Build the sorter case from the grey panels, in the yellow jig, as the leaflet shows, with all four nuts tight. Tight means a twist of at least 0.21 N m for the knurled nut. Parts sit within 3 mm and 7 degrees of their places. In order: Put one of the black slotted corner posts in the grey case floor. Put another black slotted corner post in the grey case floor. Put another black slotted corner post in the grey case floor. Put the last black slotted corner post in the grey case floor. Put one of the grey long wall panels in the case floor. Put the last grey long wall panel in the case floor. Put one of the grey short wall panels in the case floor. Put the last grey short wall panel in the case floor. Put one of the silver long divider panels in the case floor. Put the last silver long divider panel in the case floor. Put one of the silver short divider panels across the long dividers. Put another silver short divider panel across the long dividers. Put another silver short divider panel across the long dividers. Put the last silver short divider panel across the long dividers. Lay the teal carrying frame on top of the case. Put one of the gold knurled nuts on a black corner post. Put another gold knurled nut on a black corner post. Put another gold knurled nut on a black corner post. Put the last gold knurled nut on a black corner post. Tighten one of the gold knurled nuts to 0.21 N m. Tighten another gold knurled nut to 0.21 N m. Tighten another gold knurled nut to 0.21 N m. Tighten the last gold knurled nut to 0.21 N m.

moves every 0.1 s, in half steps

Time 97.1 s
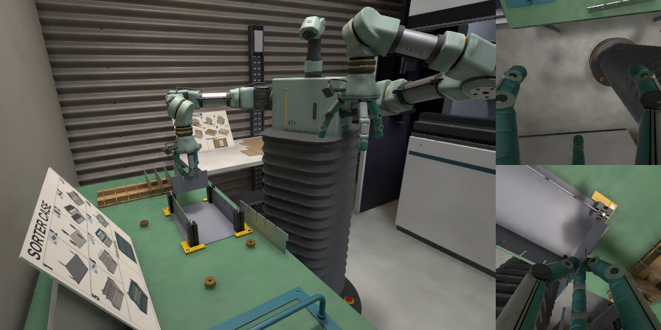C519 R446586481503600497452504588000t500492647i506505646m495505646e426524551 L566538415500600500420500560142t500582647i571459647m429459647e631502402

R502510503
hold
hold
hold
R501498502
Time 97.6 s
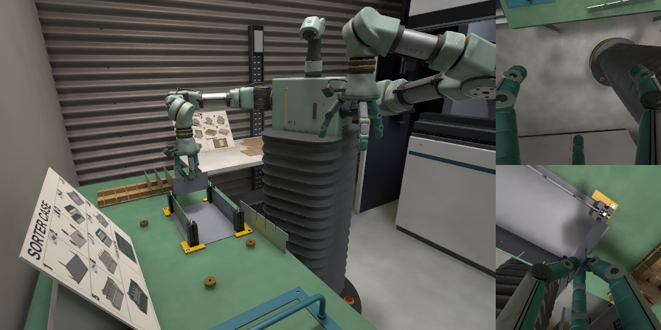C519 R446588481503600497452504588000t500492647i506505646m495505646e426525552 L566538415500600500420500560142t500582647i571459647m429459647e631502402

R500506500
R500516500
R501530502
R501540502
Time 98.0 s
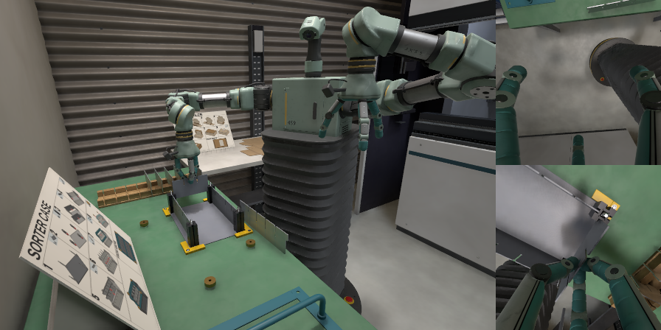C519 R446591481503600497452504588000t500492647i506505646m495505646e426526551 L566538415500600500420500560142t500582647i571459647m429459647e631502402

R501546502
R501546502
R502542503
R502536503
